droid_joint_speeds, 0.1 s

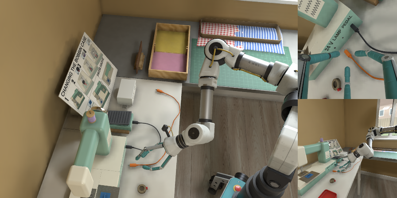R joints 98 5 -124 118 15 -63 -73, 522 256 805, 59 49 -64, -50 -41 -77, 45, tips 0 -29 199, 25 14 200, -25 14 200. Torso joints 256. Base. Camera 198 714 1982, 33 -51 -79, -84 -55 1

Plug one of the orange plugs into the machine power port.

[-0.09, -0.09, -0.02, -0.27, -0.02, 0.14, -0.03, 0.82, 0.000, 0.020, 0.000, -0.020, -0.020, 0.000, 0.030, -0.010, 0.000, 0.000, 0.000, 0.000, 0.00]
